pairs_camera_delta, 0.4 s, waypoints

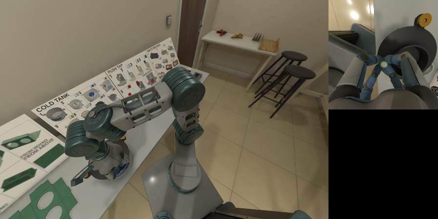R -208 241 481, 0 64 77, -18 -75 63, 19, tips 0 -17 157, 20 0 157, 0 21 157, -18 0 157. Base. Camera 679, 0 -64 -77

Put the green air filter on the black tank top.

position x=+0 y=+3 z=+5 grip=-19 thumb thumb_x=+0 thumb_y=+5 thumb_z=-2 index index_x=-7 index_y=+1 index_z=-3 middle middle_x=+0 middle_y=-9 middle_z=-3 ring ring_x=+7 ring_y=+1 ring_z=-3 | base forward=+0 left=+0 turn_left=+0.0
